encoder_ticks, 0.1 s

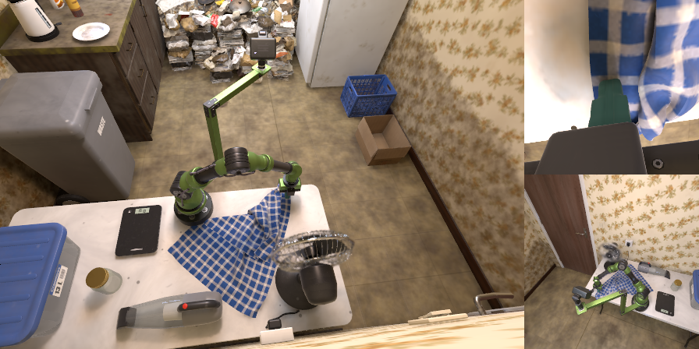R joints -25 41 30 101 -41 52 100, 292 324 754, 0 0 -100, -71 -70 0, 0. Camera 534 -223 1819, -32 44 -84, 78 62 3
1759,2516,2385,3200,1584,2642,3184,0

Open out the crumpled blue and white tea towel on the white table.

1753,2540,2366,3154,1588,2647,3202,0
